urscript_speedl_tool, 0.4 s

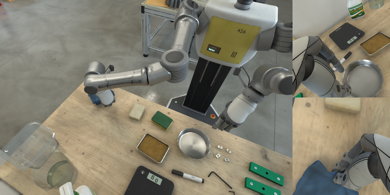R -213 722 524, -35 83 43, 53 55 -65, 0, tips 17 42 135, 26 55 136, 7 56 135, -11 52 132. L 284 565 303, -14 99 11, 63 0 78, 17, tips 15 -28 134, 16 -74 136, 7 -47 80, -11 -43 71. Camera 759, 1 80 60, 100 -1 0

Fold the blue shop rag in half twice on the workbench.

speedl(in_tool([0.001, 0.008, 0.002, 0.05, -0.02, -0.01]), a=5) # right
rq_move(255) # right
set_thumb([0.000, 0.000, 0.000]) # right
set_index([0.000, 0.000, 0.000]) # right
set_middle([0.000, 0.000, 0.000]) # right
set_ring([0.000, 0.000, 0.000]) # right
speedl(in_tool([0.000, 0.000, 0.000, 0.00, 0.00, 0.00]), a=5) # left
rq_move(214) # left
set_thumb([0.000, 0.000, 0.000]) # left
set_index([0.000, 0.000, 0.000]) # left
set_middle([0.000, 0.000, 0.000]) # left
set_ring([0.000, 0.000, 0.000]) # left
